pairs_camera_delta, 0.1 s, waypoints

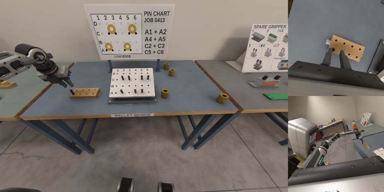R 141 -232 115, -97 26 -4, -18 -57 80, 110. L -430 -63 545, -6 44 89, 98 -12 12, 25. Base. Head 6 44. Camera 433, 0 -72 -70

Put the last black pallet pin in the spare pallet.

R: position x=+0 y=+0 z=+0 | L: position x=-6 y=+7 z=+8 rotation rx=+0.1 ry=-0.2 rz=-0.1 | base forward=+0 left=+0 turn_left=+0.0 | head pan=+0.1 tilt=-0.1
